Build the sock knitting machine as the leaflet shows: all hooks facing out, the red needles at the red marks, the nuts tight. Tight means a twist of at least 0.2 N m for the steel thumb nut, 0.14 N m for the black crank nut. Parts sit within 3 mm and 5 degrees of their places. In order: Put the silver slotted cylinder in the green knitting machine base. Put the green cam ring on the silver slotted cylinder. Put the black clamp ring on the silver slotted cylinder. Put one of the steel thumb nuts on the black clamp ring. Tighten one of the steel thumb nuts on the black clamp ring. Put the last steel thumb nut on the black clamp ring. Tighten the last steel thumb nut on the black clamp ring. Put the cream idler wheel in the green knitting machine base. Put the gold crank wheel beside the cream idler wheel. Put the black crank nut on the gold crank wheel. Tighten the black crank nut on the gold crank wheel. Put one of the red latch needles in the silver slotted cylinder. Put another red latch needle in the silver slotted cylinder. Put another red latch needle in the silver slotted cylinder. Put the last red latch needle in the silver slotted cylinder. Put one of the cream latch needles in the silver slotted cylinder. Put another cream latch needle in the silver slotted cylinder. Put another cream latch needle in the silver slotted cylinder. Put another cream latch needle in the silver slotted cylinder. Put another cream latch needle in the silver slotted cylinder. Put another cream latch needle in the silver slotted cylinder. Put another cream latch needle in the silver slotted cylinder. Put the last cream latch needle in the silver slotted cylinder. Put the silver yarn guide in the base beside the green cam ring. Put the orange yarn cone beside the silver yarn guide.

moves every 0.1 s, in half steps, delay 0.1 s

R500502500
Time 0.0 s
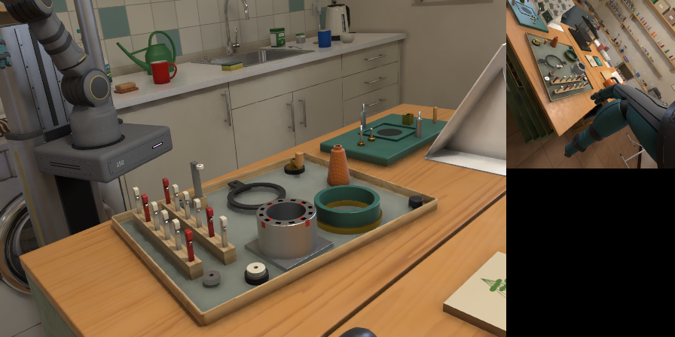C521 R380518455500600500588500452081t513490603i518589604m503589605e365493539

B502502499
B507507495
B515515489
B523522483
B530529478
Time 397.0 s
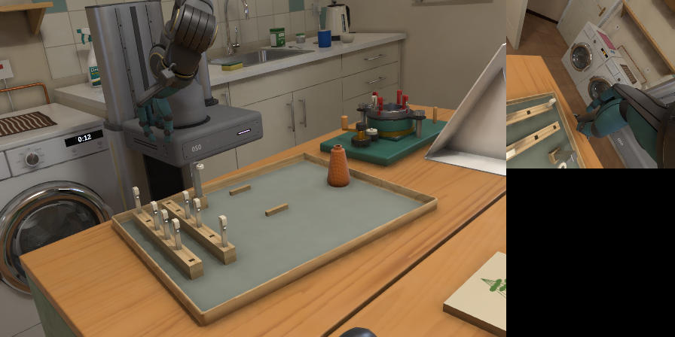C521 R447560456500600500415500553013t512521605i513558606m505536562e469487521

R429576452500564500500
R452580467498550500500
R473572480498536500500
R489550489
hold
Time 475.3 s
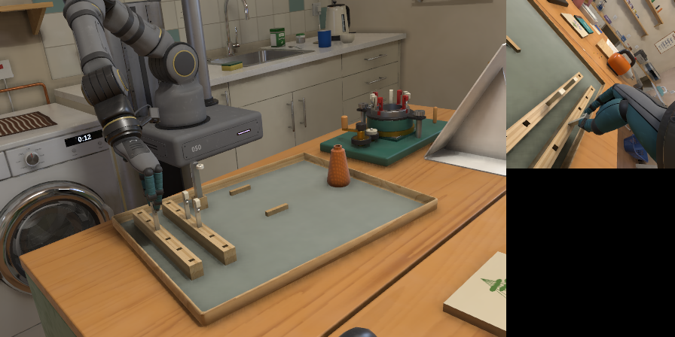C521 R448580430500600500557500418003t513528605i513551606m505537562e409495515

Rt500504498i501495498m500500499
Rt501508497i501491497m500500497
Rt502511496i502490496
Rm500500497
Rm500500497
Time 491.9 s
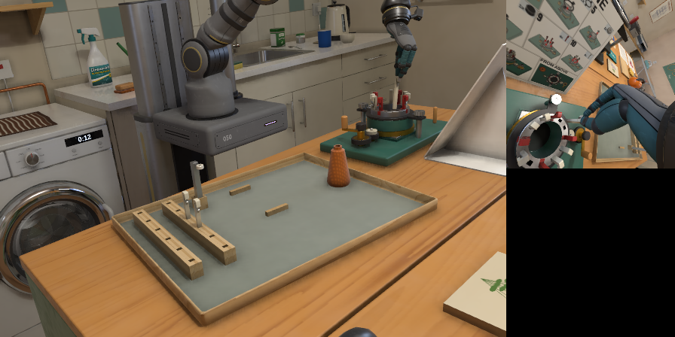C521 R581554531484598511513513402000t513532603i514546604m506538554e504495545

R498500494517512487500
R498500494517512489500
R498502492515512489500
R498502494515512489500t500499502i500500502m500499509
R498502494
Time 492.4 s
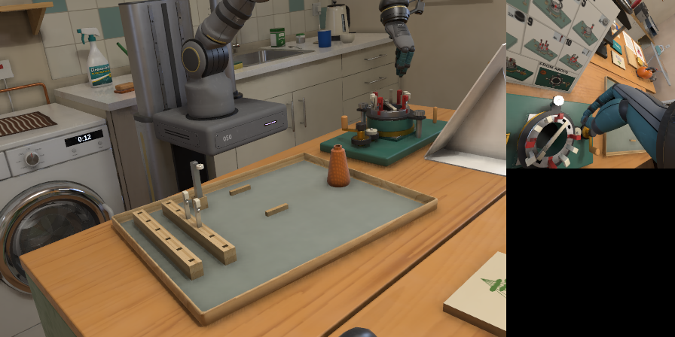C521 R581554530494597522506522403000t513534603i514544604m506538554e501494543

Rt500501502i500498501
R498502498t500504500i500497499
Rt500502499i500496499
Rt501507497i502492497m500500498
Rt501507497i502491497m500500497
Rt501507498i501492497
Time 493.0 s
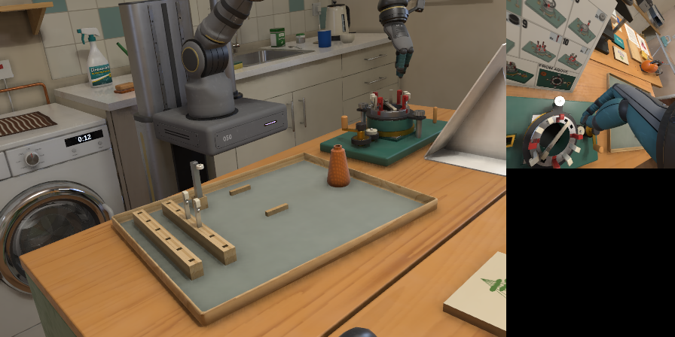C521 R581554530498596526504526404000t513534604i514543605m506537562e500493542

Rm500500497
Rm500500497
hold
Rm500500497
hold
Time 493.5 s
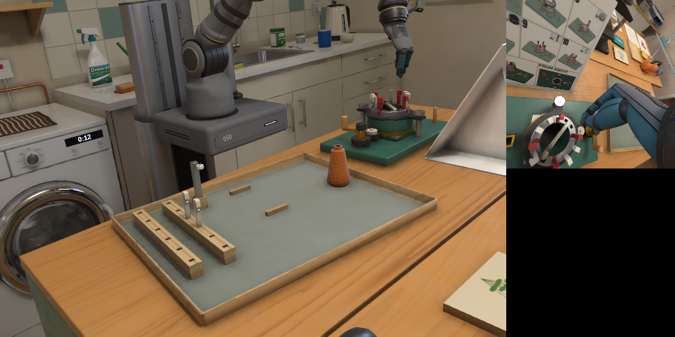C521 R581554530498596526504526404000t512534604i514542605m506537557e500493542

R498500500500498500500m500500498
R496496508498486496500m500500498e486490495
R495492516496474492500
R493492522493462488500t501505498i501496498m500500501
R493494526493456488500t500501500i500501500m500500505
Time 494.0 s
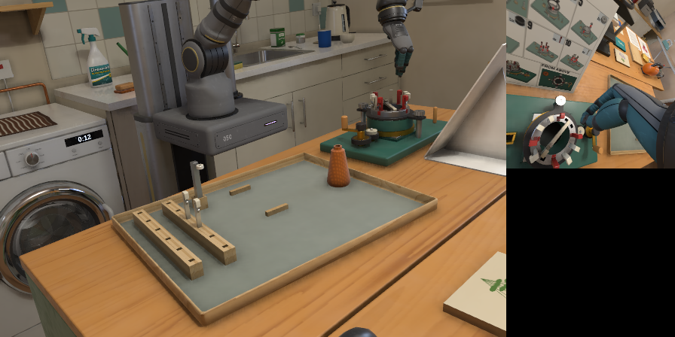C521 R580553531498597525509526404000t512534604i514542605m506537554e498492541

R494498528493452488500t500497500i499506500m500501506
R493500526493450488500i499504500m500500505
R493504524491450488500t500496500i499505500m500500504
R493506522491450488500
R493510518491450490500t500497500i499503500
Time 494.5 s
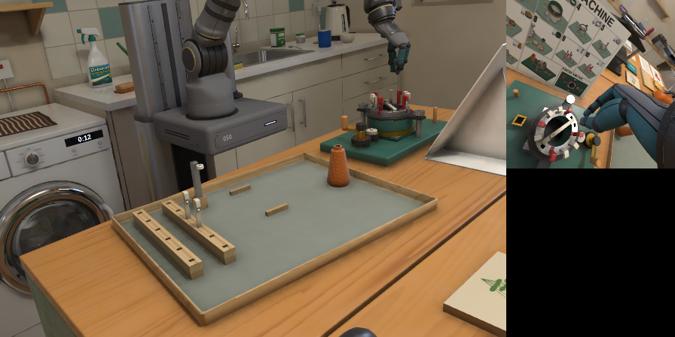C521 R579552536499598520540519410000t512531604i513547605m506537561e490486543

R495514516493450490500i500503500e468486494
R497518514493450490500t501497500e471492490
R497520512493450490500i500503500
R497520510492448492500t500498500
R497520510492448492500t500498500
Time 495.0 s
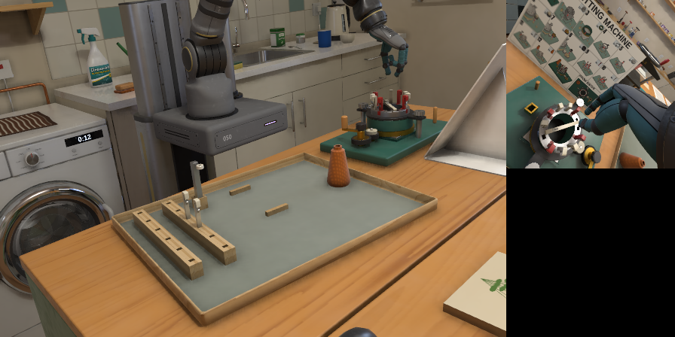C521 R578555539499599514569511428004t513527604i513551605m506537562e484483542

R496522508492448492500i500501500
R498524508492450492500
R498524506492450494500
R498524506492450494500
R498526504492450496500
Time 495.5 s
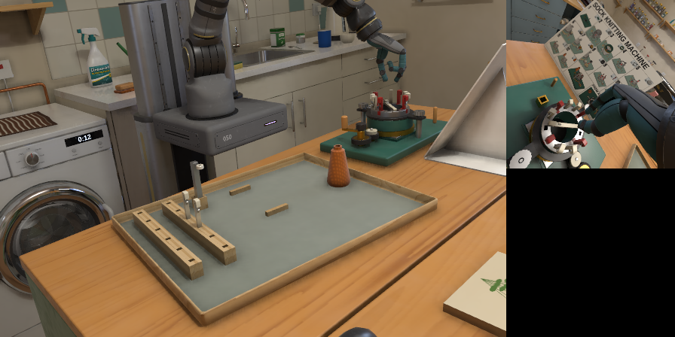C521 R578559541500600508590503456007t513525604i513553605m506537562e481483539

R498526504492448496500e493528450
R498528504492448498500e495534444
R500530504492450498500e497540442
R500532502492456498500
R500534502494464498500
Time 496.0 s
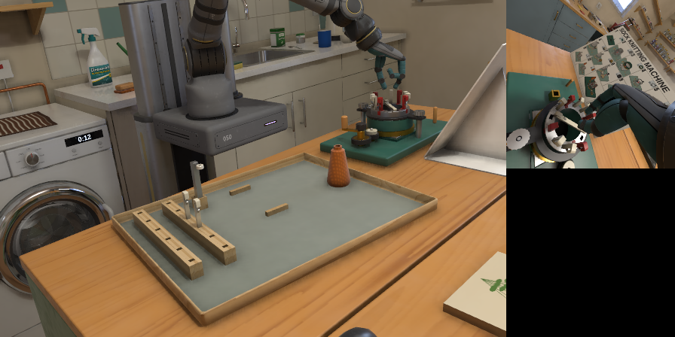C521 R578564542500600502599500489007t513525604i513553605m506537562e480488531

R500528500
hold
hold
R500504500500498500500
hold
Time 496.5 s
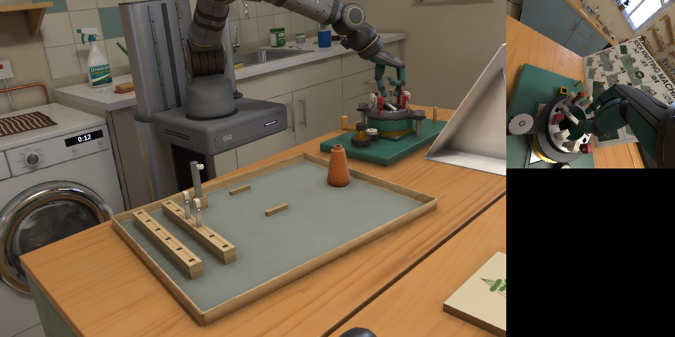C521 R578568542501600499600499504007t513525604i513553605m506537562e480493525

hold
hold
R500512498502500500500
R500522498502502500500
R498530498
R498530500
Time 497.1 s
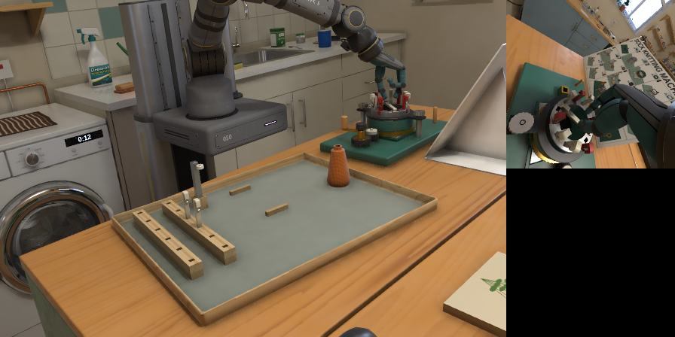C521 R578570541501600500600499505007t513525604i513553605m506537562e480493525

R498530498
R498528500502500500500
R498522500
hold
hold
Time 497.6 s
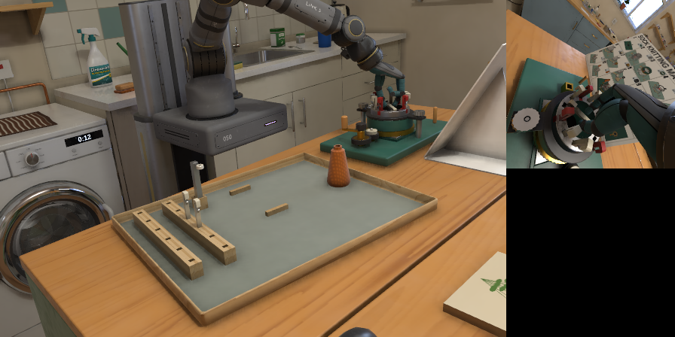C521 R578575542501600501600499504007t513525604i513553605m506537562e482494525

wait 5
R502504500
R504504498t500503500i500498500
Rt500505500i500496500
Rt500505500i500496500
R500502500t500505500i500496500
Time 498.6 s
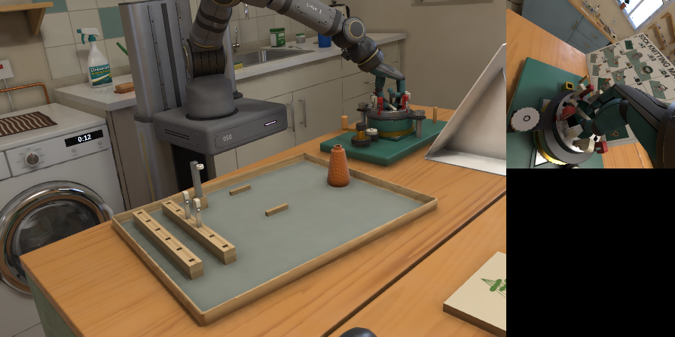C521 R578576541501600501600499504004t513528605i513551605m506537562e483494525

Rt500505500i501496500
Rt500501500i500497500
R500502500t500504498i500496498
Rt501508497i501492497m500500497
Rt501510496i502491496
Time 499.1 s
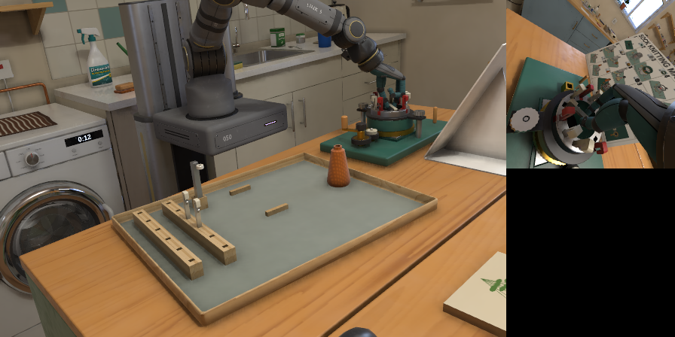C521 R578576541501600501600499504000t513531605i513548606m506537562e483494525

hold
Rt501509497m500500497
hold
Rm500500497
hold
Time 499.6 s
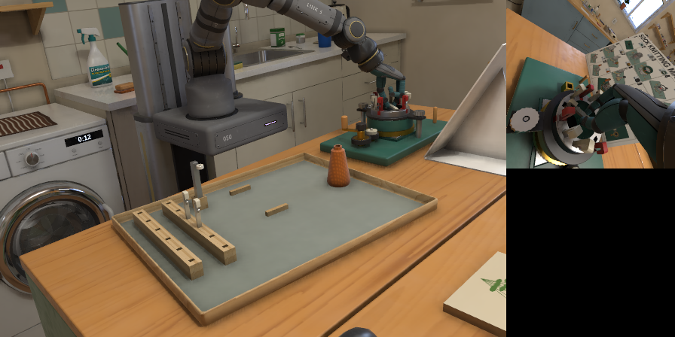C521 R578576541501600501600499504000t513532604i514548605m506537558e483494525

Rm500500498
hold
Rm500500498
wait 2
R500488500m500501498
R502474500
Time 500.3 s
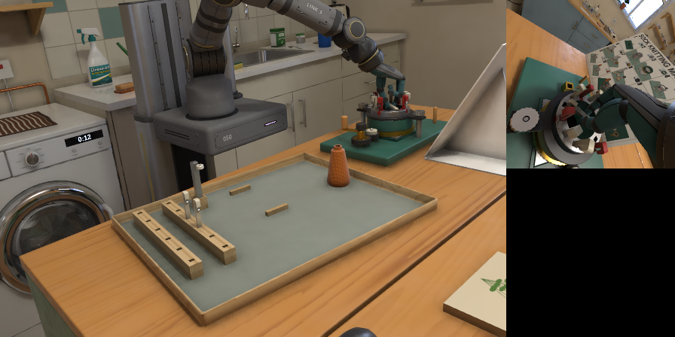C521 R578576541501600501600499504000t513532604i514548605m506537554e483494525

R502460498
R500456496
R500454498
R500454498
R496460492
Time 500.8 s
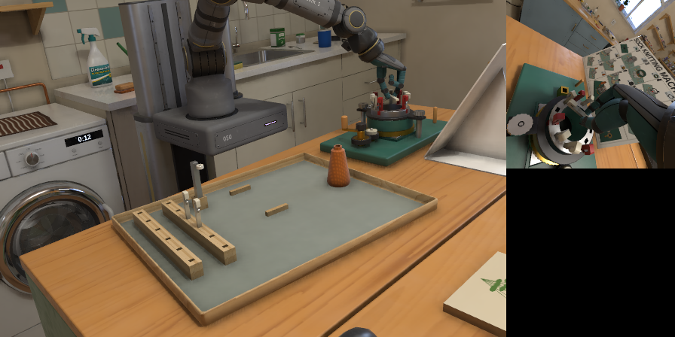C521 R578569541501600501600499504000t513532604i514548605m506538553e480493525

R487468481500498500500e475504485
R472476458500496500500e458512472
R456482434500492500500e442522459
R439486411500490500500e423534448
R426490396502486500500e411546445
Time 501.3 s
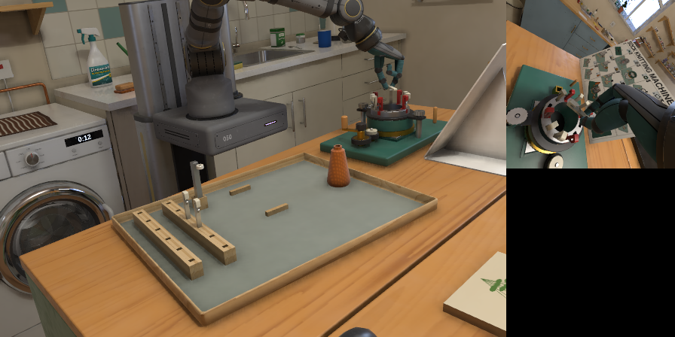C521 R575562536501600501600499506000t513532604i514548605m506538553e474494522

R417494386502484500500e405556445
R415496381502482500500e405564451
R413498379502480500500t503509497e411570457
R413498379502480500500e420572464
R411502379502478500500
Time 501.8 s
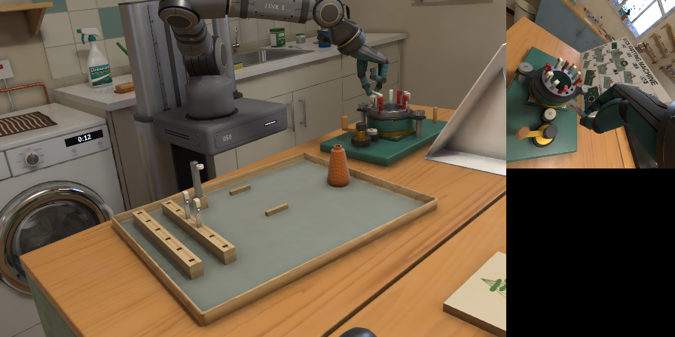C521 R560560515501600502599499516000t513532604i514548605m506538553e457504512

R413506381502478500500
R413514381502478500500
R415524381502478500500
R417538384502478500500e477566485
R419552386502480500500
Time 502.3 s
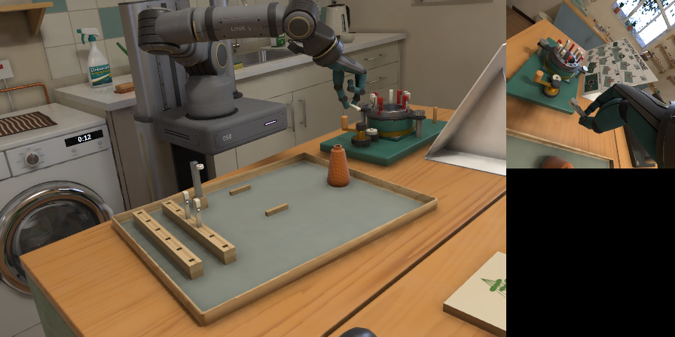C521 R542561492501600503595498530000t515532604i514547605m506538552e445517508

R424568392502480500500
R430584398502480500500t500509497
R439598411502482500500
R448608425502484500500
R459610444500486500500
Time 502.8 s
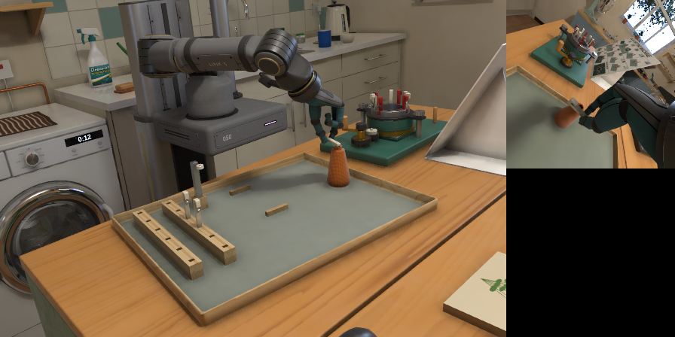C521 R528574472502600505590496543000t514532604i514547605m506538552e444530505

R470606462500488500500e518558493
R481590477
R489570489
R496542494498498500500
R498522498
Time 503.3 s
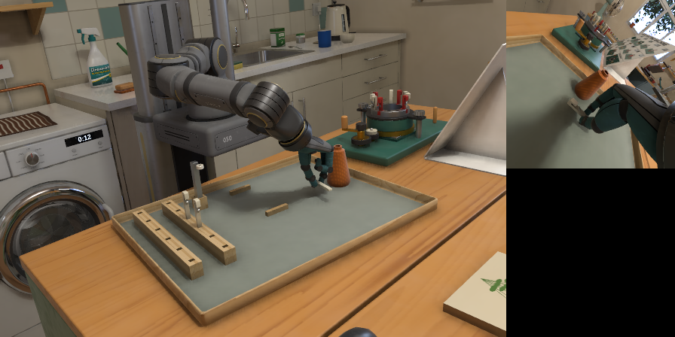C521 R522593464502600506587495549000t514532604i514547605m506538552e448540504

hold
hold
hold
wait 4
R500508500
R500514500
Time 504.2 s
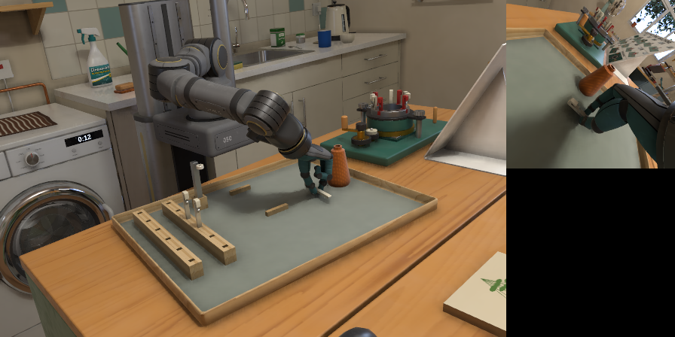C521 R521595464502600505587496550000t514532604i514547605m506538552e448541504

R500516500
Rt500507498i500494498
Rt500502499i500498499
Rt500499500i500501500
R500502500
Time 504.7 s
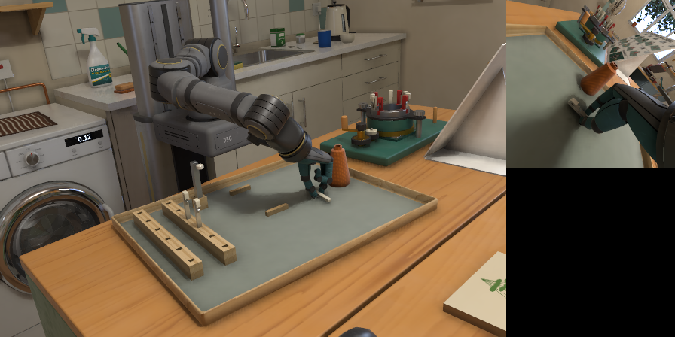C521 R521597464502600505587496550000t514531604i513548605m506538552e448542504

Rt500498500i500501500
Rt500497500i500502500
Rt500492500i500506500m500500501
Rt500490500i500507500m500499505
Rt499490500i499506500
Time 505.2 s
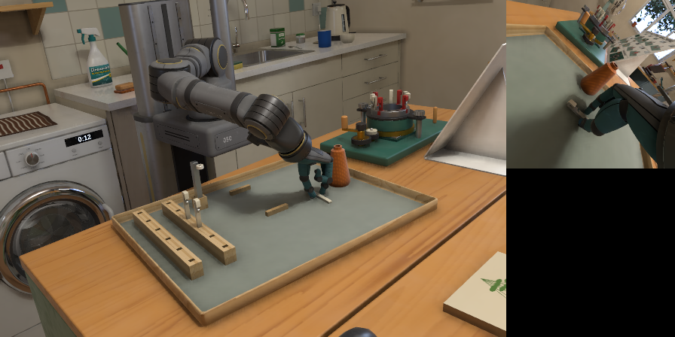C521 R521597464502600505587496550007t514526604i514553605m506538553e448542504

Rt499492500m499500505
Rt499494500m499500505
Rm500500502
Rm500500502
Rt499500501m500500502
hold
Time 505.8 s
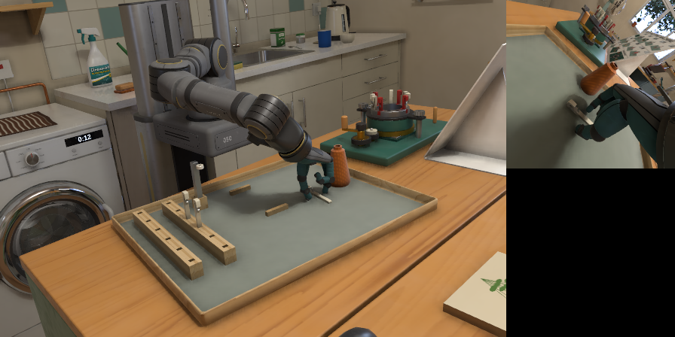C521 R521597464502600505587496550018t513517604i513558605m505537561e448542504

Rt500502501
hold
Rt500503500
hold
Rt500504499
hold
Rt500504499
hold
R500500500t499502500
R500488502496500498500
R498474504490500495500t500499500i500501500
R494470508479502489500i500499500
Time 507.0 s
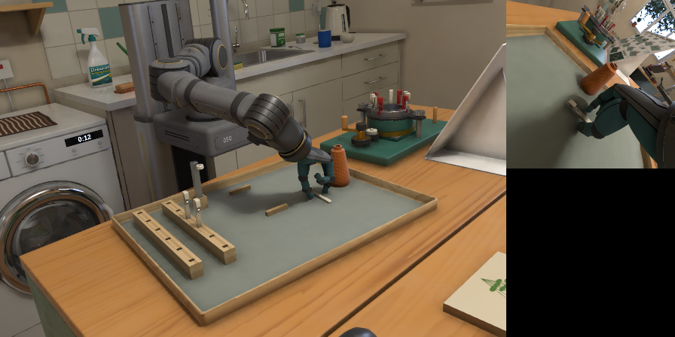C521 R521597464502600505587496550012t512523604i513558605m505537562e448542504

R491476515471502486500e427486518
R487484519463504482500t500504500i500497500e413490527
R487490521461504480500t500500501i500499500e412494533
R487494523459504478500t500503500i500497500e414496537
R489498523459502478500t500499500i500501500e422500538
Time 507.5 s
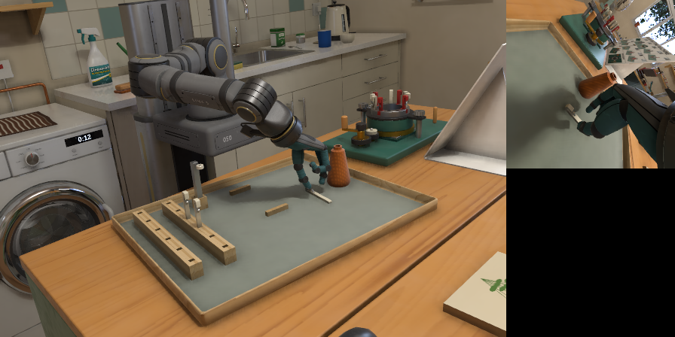C521 R520592465510598486587498549011t513523604i513556605m505537562e435539508

R489500523459502478500t500499500e426502540
R489502523459502478500e432504542
R487504525459502478500e436504544
R487508525461502478500e442504543
R489514523465502482500
